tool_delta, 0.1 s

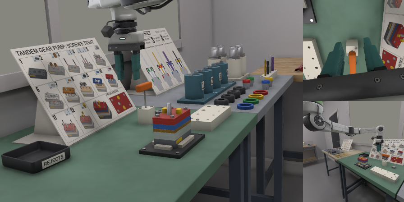R -77 165 1120, 0 100 -1, -95 0 32, 38. Base. Camera 1169, -1 21 98, 100 6 0

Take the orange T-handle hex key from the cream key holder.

R450495500500499511500 B500500500
